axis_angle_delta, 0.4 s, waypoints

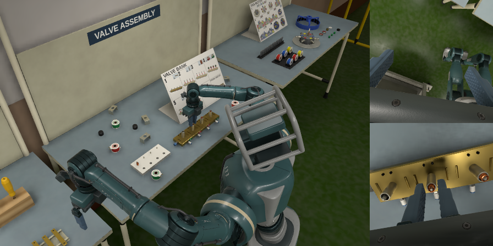R 483 -369 894, -1 0 -100, -23 -97 0, 20. L 395 427 1188, 0 0 -100, 0 -100 0, 110. Base. Camera -115 796 2039, 36 -66 -66, -88 -48 0

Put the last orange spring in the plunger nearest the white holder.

right position: 0.2 0.3 1.4; rotation: 0.51 -0.56 0.66 0.2
left position: 0.0 0.0 0.0
base: 0.0 0.0 0.0
